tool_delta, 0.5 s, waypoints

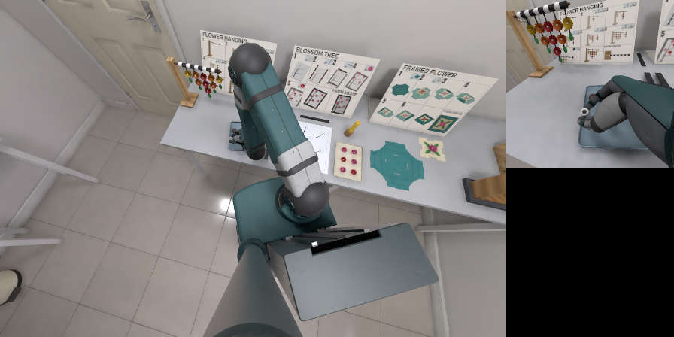R -110 775 472, -72 68 17, 29 6 96, 7, tips 15 30 124, 16 61 126, 7 44 67. Base. Camera 836, 0 93 36, 100 0 0

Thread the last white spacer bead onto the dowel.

R581599448487573556493t500508498i501494499m500500499 B500500499
